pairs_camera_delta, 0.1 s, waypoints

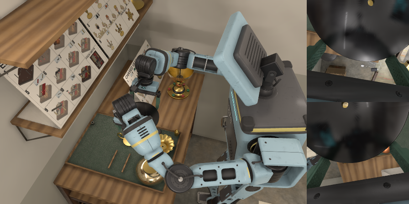R -40 9 1165, -4 80 60, -95 -21 21, 110. L -87 123 1065, 7 53 85, 95 21 -21, 110. Base. Camera 1274, -1 -67 -74

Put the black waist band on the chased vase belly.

R: position x=-2 y=+3 z=-5 rotation rx=-1.0 ry=-0.2 rz=+0.9 grip=-1 | L: position x=+3 y=-7 z=+4 rotation rx=+1.1 ry=+0.6 rz=+0.2 grip=-1 | base forward=+0 left=+0 turn_left=+0.0
